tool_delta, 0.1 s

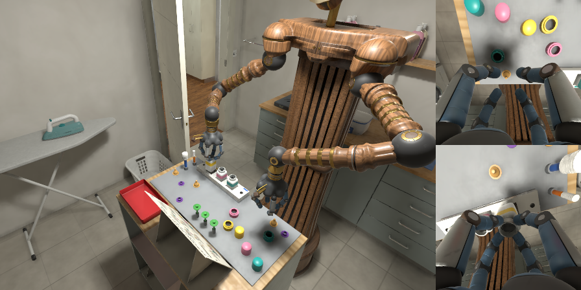R -22 891 1161, -1 100 -1, 35 2 94, 34, tips 0 -27 177, 28 -1 178, 0 27 178, -27 0 178. L 250 864 762, 0 100 0, -100 0 5, 50, tips 0 35 179, 35 0 179, 0 -35 179, -35 0 179. Base. Camera 1058, 1 57 82, 100 -2 0

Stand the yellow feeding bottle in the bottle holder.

R501511510499500509485t500510495i483500492m500486493r516500492 L500500500500500500501t500500500i500500500m500500500r500500500 B500500500
